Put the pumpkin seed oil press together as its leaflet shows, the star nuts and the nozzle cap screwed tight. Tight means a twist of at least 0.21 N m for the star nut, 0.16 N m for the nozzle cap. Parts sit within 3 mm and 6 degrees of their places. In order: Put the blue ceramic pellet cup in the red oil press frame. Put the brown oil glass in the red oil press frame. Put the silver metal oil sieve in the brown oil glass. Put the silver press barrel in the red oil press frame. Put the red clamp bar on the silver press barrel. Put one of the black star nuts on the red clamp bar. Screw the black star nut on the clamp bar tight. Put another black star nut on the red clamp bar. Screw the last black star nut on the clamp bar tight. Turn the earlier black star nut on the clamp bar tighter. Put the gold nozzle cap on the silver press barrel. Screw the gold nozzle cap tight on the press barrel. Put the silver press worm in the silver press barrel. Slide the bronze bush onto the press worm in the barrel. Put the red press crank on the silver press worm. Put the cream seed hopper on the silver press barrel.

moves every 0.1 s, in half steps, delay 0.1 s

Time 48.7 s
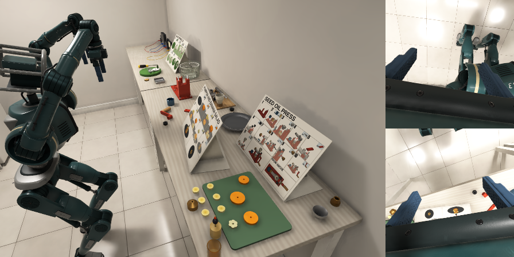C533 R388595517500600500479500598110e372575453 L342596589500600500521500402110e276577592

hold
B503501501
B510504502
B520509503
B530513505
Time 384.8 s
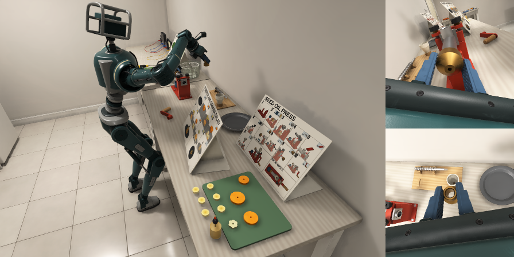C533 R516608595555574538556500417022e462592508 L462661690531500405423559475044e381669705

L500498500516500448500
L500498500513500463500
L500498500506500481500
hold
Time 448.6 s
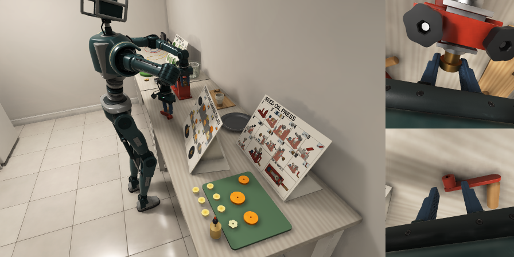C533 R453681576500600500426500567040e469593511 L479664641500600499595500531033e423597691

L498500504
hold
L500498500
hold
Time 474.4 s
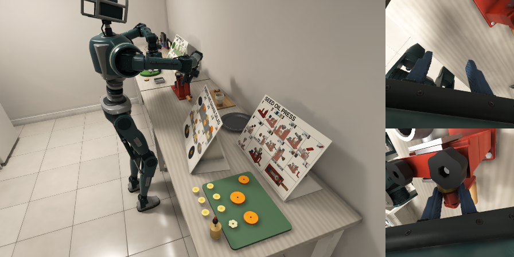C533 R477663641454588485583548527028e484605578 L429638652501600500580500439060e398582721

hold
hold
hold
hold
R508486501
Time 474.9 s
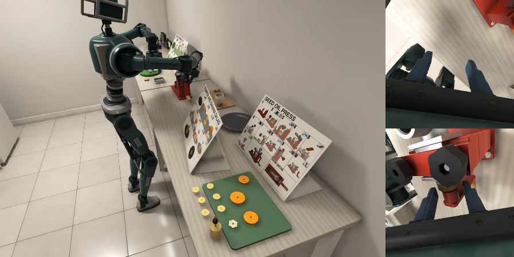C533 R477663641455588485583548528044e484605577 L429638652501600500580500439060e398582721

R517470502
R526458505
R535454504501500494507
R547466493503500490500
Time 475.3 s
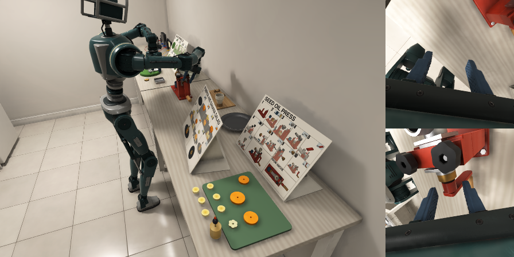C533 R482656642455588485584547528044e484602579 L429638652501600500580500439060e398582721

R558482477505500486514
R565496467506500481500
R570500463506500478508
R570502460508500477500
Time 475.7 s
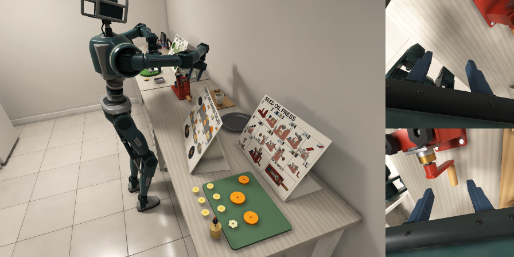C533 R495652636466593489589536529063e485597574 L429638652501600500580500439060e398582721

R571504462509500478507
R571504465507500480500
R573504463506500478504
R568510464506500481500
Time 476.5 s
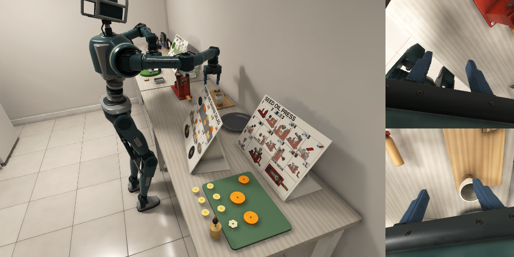C533 R525657620493600498595507531078e487596560 L429638652501600500580499439060e398582721

R553526461504500492500
R543524468502500493500
R532518476501500494500
R516508488
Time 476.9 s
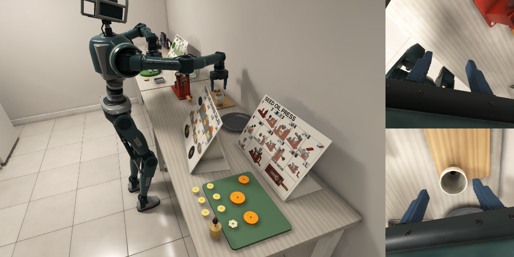C533 R536663612499600500595501532078e487598557 L429638652501600500580500439060e398582721

hold
hold
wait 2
R500508500500502500503
R500514500500502500497
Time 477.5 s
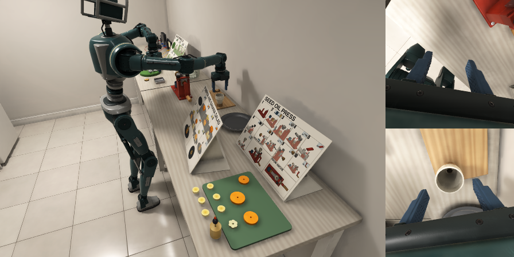C533 R537663611500600500595500531078e486599557 L429638652501600500580500439060e398582721

R498522501
R498526504502500499495
R500528503
R500528500
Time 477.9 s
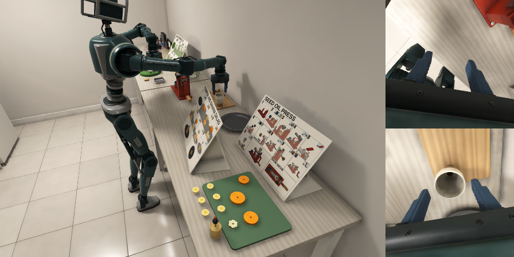C533 R537668611500600501595500531073e486601557 L429638652501600500580500439060e398582721

R500530500
R502528499
R499522498
R500516500
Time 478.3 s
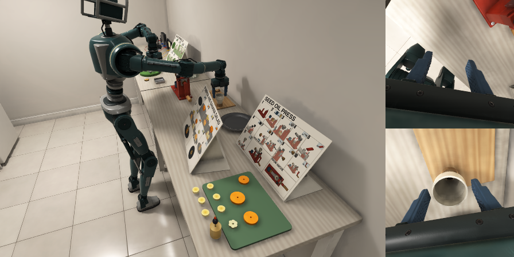C533 R537675611500600501595500531073e486604559 L429638652501600500580500439060e398582721

R500508500
hold
R500500500
R500500500500500500495
hold
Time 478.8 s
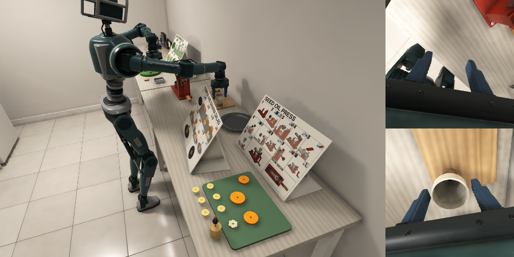C533 R537676611500600501595500531073e486605559 L429638652501600500580500439060e398582721

R500500500500500500495
hold
R500500500500500500495
hold
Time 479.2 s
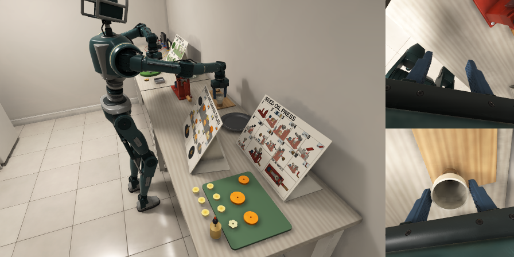C533 R537676611500600501595500531065e486605559 L429638652501600500580500439060e398582721

R500500500500500500495
hold
hold
hold
R500482500500500500495e503484498
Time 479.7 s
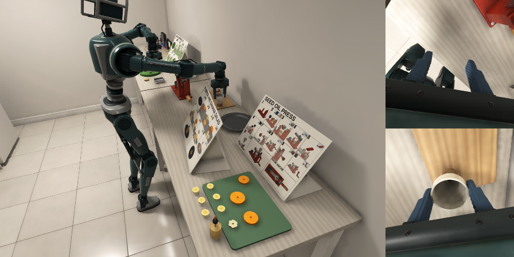C533 R537676611500600501595500531058e486605559 L429638652501600500580500439060e398582721

R498464501
R494446505
R488438511
R477440530
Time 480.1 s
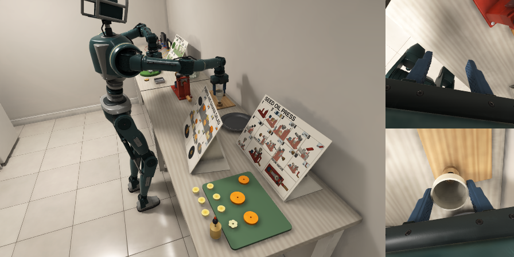C533 R536669612500600501595500531058e486601557 L429638652501600500580500439060e398582721

R466450545
R461456554
R460460557
R459460555
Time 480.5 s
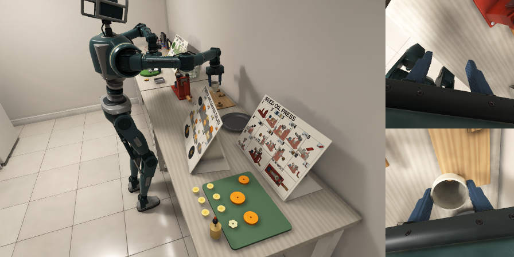C533 R528656622500600501595499531058e487596559 L429638652501600500580500439060e398582721

R456460558
R459460558
R460462560
R460460560
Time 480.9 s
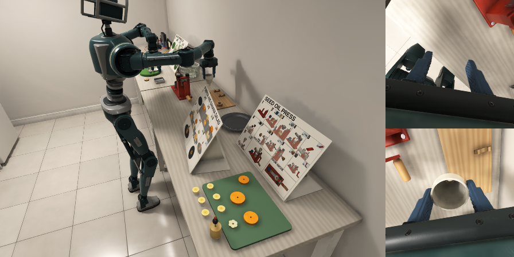C533 R520648633500600501595500531058e487592566 L429638652501600500580500439060e398582721

R459462558
R457466557
R457470557
R457474559
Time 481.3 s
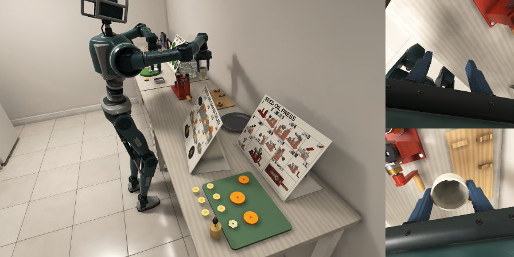C533 R510639648500600501595500531058e485588576 L429638652501600500580500439060e399582721

R454476562
R450478560
R449482555
R442488546
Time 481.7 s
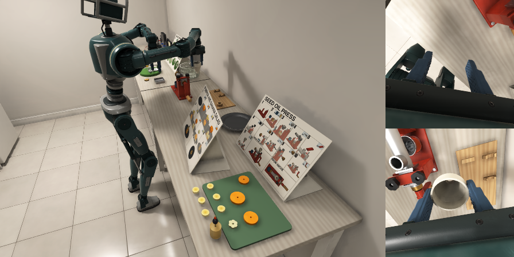C533 R499634661500600501595500531058e482585587 L429638652501600500580500439060e399582721

R437492532
R444496519
R459500508
R478502504
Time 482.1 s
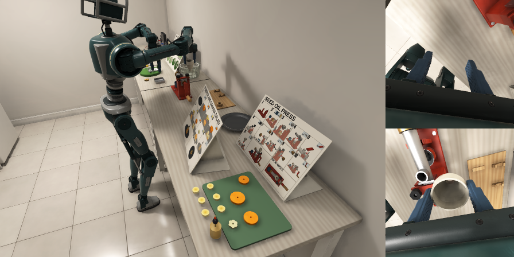C533 R487633667500600501595499531058e480584593 L429638652501600500580500439060e399582721

R491502502
hold
hold
R490500497
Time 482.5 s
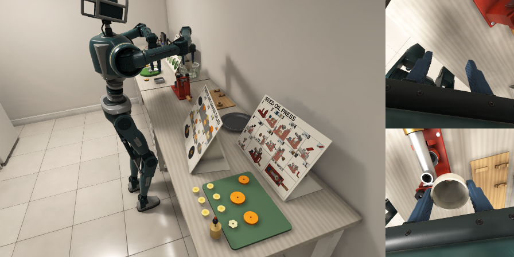C533 R485633668500600501595500531058e479584593 L429638652501600500580500439060e398582721

R478502494
R467504492
R460504490
R457506489498500501500
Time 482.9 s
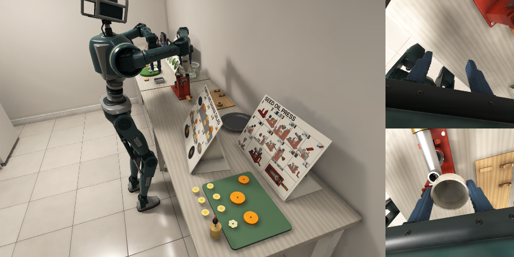C533 R479634666500600501595499531058e480584592 L429638652501600500580500439060e398582721

R460508490
R470512493
R481512494
R490508497
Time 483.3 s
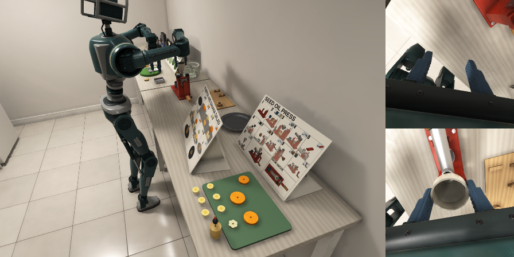C533 R472635665500600500595500531058e481585590 L429638652501600500580500439060e398582721

hold
hold
hold
R500504500
R501508502
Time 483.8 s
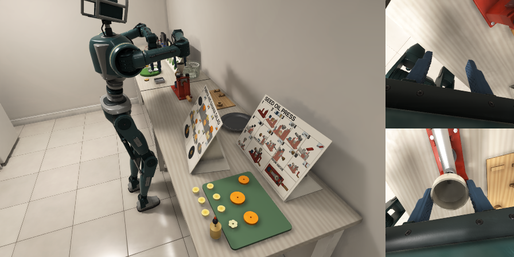C533 R471636664500600500595500531058e481586590 L429638652501600500580500439060e398582721

R501508502
R500506500
R500506500
R500508500
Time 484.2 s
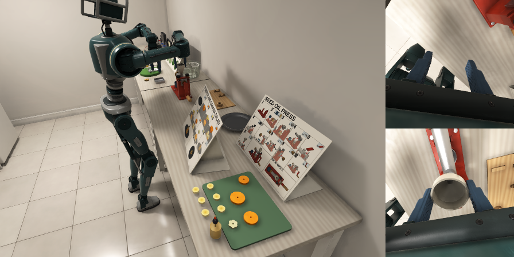C533 R471638664500600500595500531058e481587590 L429638652501600500580500439060e398582721

R500508500
R500506500
hold
hold
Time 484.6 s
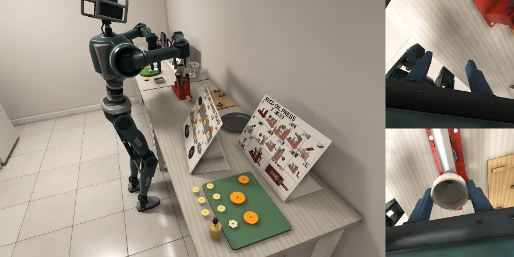C533 R471640664500600500595500531058e481587590 L429638652501600500580500439060e398582721

hold
R500502500
R500506500
R500508500
R500508500
R500508500
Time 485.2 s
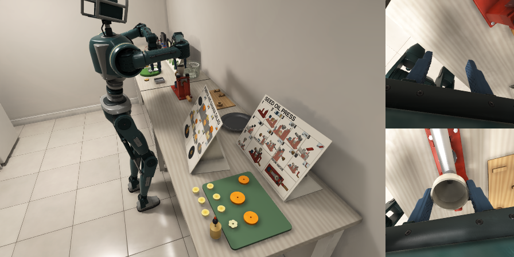C533 R471641664500600500595500531058e481588590 L429638652501600500580500439060e398582721

R500506500
R500508500
R500510500
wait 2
R500504500
R500500500500500500526
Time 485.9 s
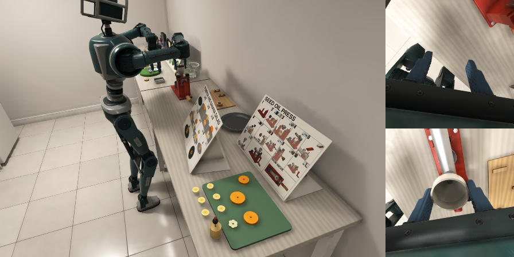C533 R471641664500600501595500531058e481588590 L428638652501600500580499439060e398582721

R500498500
hold
hold
hold
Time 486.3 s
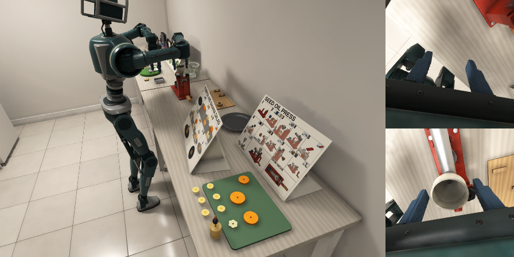C533 R471641664500600501595500531079e481588590 L429638652501600500580500439060e398582721

hold
R500496500
R500482500
R502466499500500500506
R502450496500498500500e499468498
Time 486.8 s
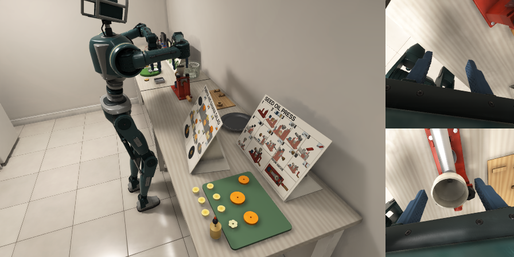C533 R471640664500600501595500531084e481587590 L429638652501600500580500439060e398582721

R501444492500492500507
R500460483500484500500
R496480475500476500500
R496492468500470500500
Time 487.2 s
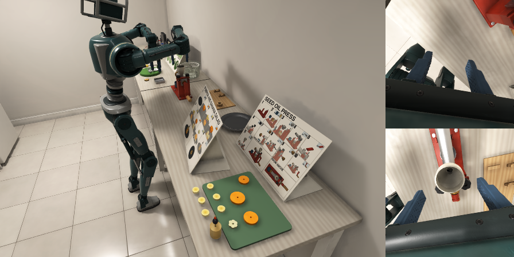C533 R471629662500600501593500537092e481581588 L429638652501600500580499439060e398582721

R495498464497466500504
R494502465498464501500
R493500468500466500500
R497500465500466500500
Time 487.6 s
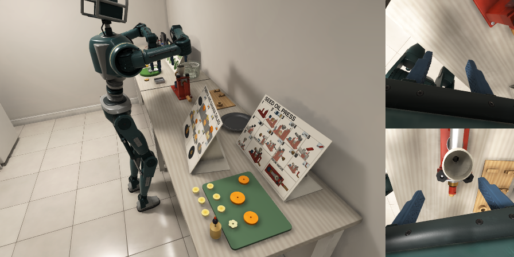C533 R470628655500600500581500559096e483581582 L429638652501600500580499439060e398582721

R498500464500466500504
R495500464498466501500
R494500465498466501500
R497502465500466500500
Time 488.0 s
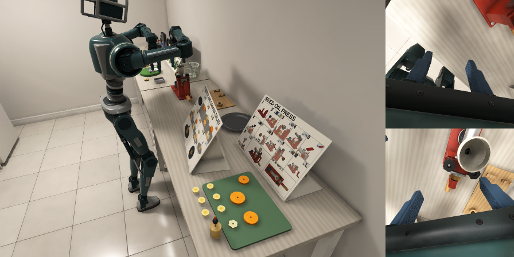C533 R469628647500600500562500578100e485582575 L429638652501600500580499439060e398582721

R497502465500468500503
R495500466498468501500
R494498465498466501500
R495498464500466500500
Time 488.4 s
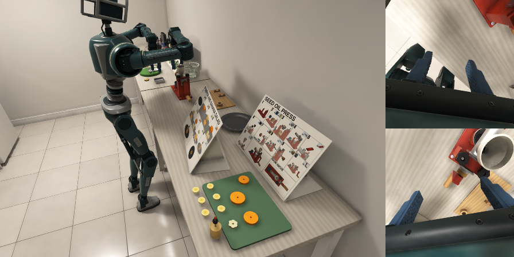C533 R468628639500600500540500592103e486583568 L429638652501600500580500439060e398582721

R497500465500466500504
R497500465500466500500
R494500465498466501500
R495500466498466501500
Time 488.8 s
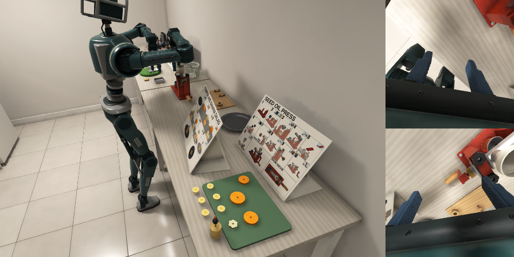C533 R467628631500600500514500599107e487584560 L429638652501600500580499439060e398582721

R496500468500468500503
R496500475500474500500
R497500482500482500500
R498500491
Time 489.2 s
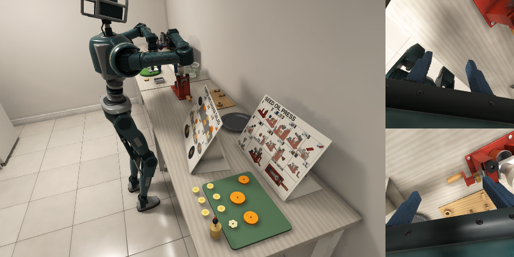C533 R466628625500600500490500599110e486585554 L429638652501600500580500439060e398582721

R500500497500498500500
hold
hold
hold
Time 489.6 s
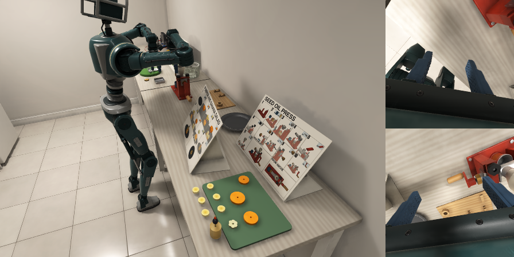C533 R466628623500600500486500599110e486586552 L429638652501600500580500439060e398582721

hold
hold
hold
hold
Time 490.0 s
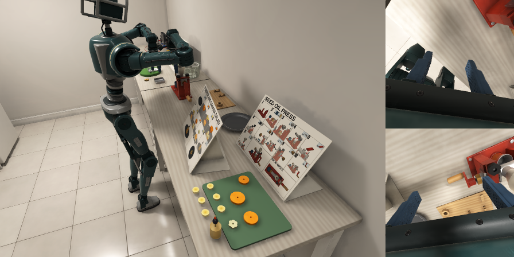C533 R466628623500600500486500599110e486586552 L429638652501600500580500439060e398582721

hold
hold
hold
hold
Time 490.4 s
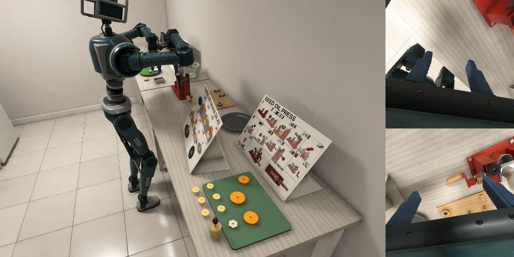C533 R466628623500600500486500599110e486586552 L429638652501600500580500439060e398582721

done
